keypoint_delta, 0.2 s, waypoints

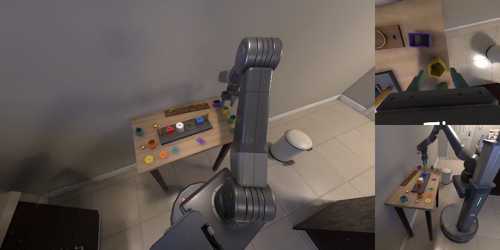R 284 631 661, 0 100 -1, 97 0 25, 65. Base. Head 54 52. Camera 1519, 0 79 61, 100 0 0

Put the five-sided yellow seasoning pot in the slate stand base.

R500532500 B500500500
